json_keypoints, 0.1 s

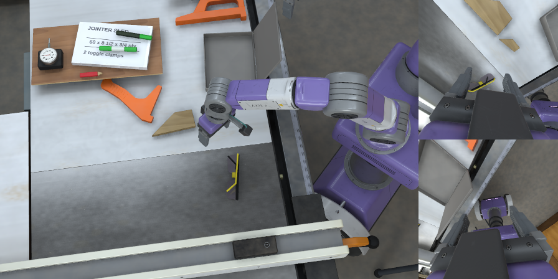R 429 12 203, 0 0 -100, 0 -100 0, 94. L 393 459 124, 7 5 -100, -13 -99 -6, 72. Camera -9 953 1588, 25 -29 -92, -79 -61 -2
{"right": {"points": [429.3, 11.9, 322.6, 429.2, 68.9, 202.6, 429.2, -45.1, 202.6]}, "left": {"points": [384.6, 453.1, 243.6, 386.9, 413.3, 121.5, 399.0, 504.1, 126.5]}}

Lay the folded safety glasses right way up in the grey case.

{"right": {"points": [429.1, 12.0, 322.6, 429.1, 69.0, 202.6, 429.1, -45.0, 202.6]}, "left": {"points": [348.7, 448.0, 240.5, 361.0, 435.7, 119.0, 376.2, 484.5, 126.6]}}
